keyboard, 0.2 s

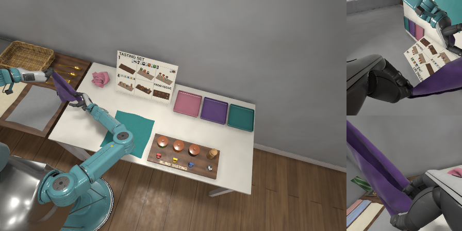R -510 1033 602, -97 25 0, 0 0 100, 36, tips 15 21 124, 21 73 125, 4 73 125. L -546 806 631, 12 53 84, -99 0 14, 0, tips 12 -46 123, 21 -49 125, 3 -50 126. Base. Camera 2051, 9 89 46, 100 -10 0

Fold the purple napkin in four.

R> f1 w2 x5 thumb 0 3 0 index 0 -4 0 middle 0 -3 0
